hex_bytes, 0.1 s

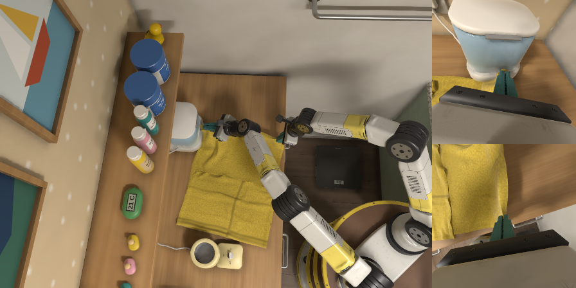R 152 1554 549, -31 95 6, 20 0 98, 2. L -171 1556 620, -72 62 31, 40 0 92, 2. Camera 2526, -8 94 32, 100 8 0

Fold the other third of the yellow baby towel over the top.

8207B07B1802815801FFF83B7B37C98197F67F6FFF
